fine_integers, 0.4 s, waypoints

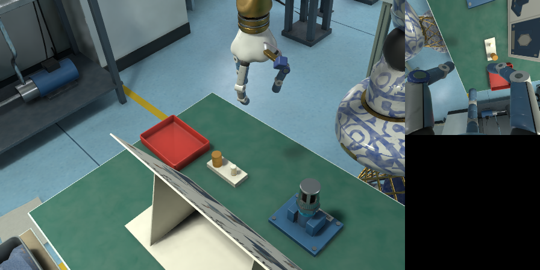R 459 -48 1073, 0 -1 -100, 88 -48 0, 68, tips 0 -46 147, 34 20 147, -34 20 147. Camera 823 553 1616, -26 -67 -69, -89 44 -10
45898,-4815,107272,26935,16032,-55,6753,0,-4615,14673,3416,1998,14690,-3414,2001,14690

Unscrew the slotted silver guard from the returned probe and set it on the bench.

46509,5499,105429,30827,5848,30,4635,0,-3717,14678,3280,1873,14678,-3178,1778,14678
